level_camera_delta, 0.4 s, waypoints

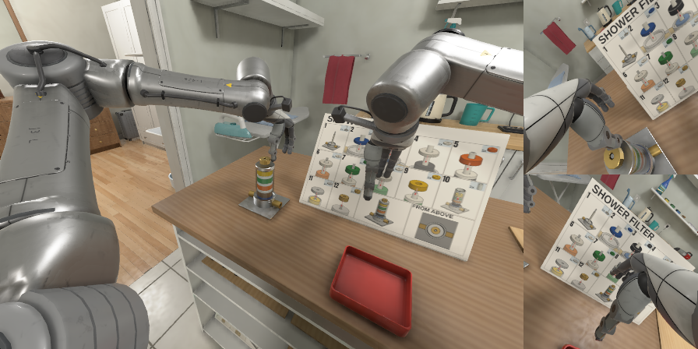R 252 238 408, 0 100 0, 58 0 81, 104, tips 9 -10 133, 25 112 135, 7 113 135, -11 113 131. L 58 235 574, 0 100 0, -58 0 -81, 58, tips 13 -16 134, 25 -90 136, 7 -89 136, -11 -44 71. Head 35 28. Camera 1282, 0 47 88, 100 0 0

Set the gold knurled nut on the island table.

R500500500500500500500 L502482498500522500487t501495500i500508500m500507500r500500500
